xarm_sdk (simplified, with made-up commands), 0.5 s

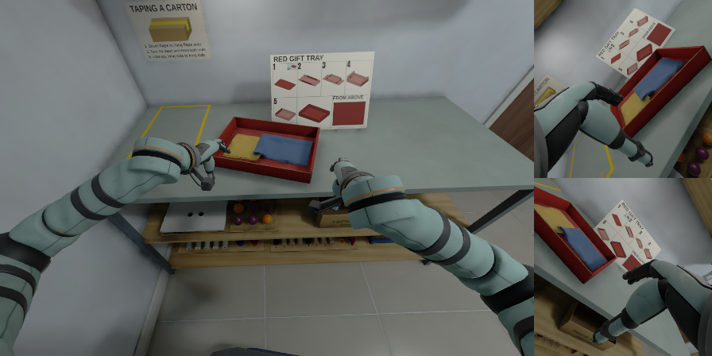R 511 -94 940, 31 0 -95, 95 0 31, 81, tips 13 -11 103, 18 88 105, 3 90 106. L 552 200 940, 30 -6 -95, -93 18 -31, 81, tips 12 11 103, 18 -89 104, 3 -90 106. Base. Head 8 36. Camera 182 13 1311, 67 11 -73, 13 -99 -3
right.set_servo_cartesian([511.0, -94.4, 940.2, 162.1, 0.1, 89.9])
right.set_gripper_position(850)
right.move_thumb(12.6, -10.8, 103.0)
right.move_index(17.6, 88.0, 104.6)
right.move_middle(3.4, 89.8, 105.6)
left.set_servo_cartesian([552.2, 199.8, 940.2, -162.2, 0.0, -100.9])
left.set_gripper_position(850)
left.move_thumb(12.4, 10.8, 103.1)
left.move_index(18.2, -88.5, 104.5)
left.move_middle(2.9, -89.9, 105.6)
base.move(0.0, 0.0, 0.0)
head.move(7.9, 36.1)

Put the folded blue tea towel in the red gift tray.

right.set_servo_cartesian([508.0, -94.1, 941.6, 161.9, 0.1, 89.9])
right.set_gripper_position(849)
right.move_thumb(12.7, -11.0, 102.9)
right.move_index(17.7, 89.5, 104.0)
right.move_middle(3.5, 90.0, 105.5)
left.set_servo_cartesian([549.2, 199.7, 941.9, -162.0, 0.1, -101.0])
left.move_thumb(12.5, 10.8, 103.2)
left.move_index(18.1, -88.8, 104.6)
left.move_middle(3.0, -90.1, 105.5)
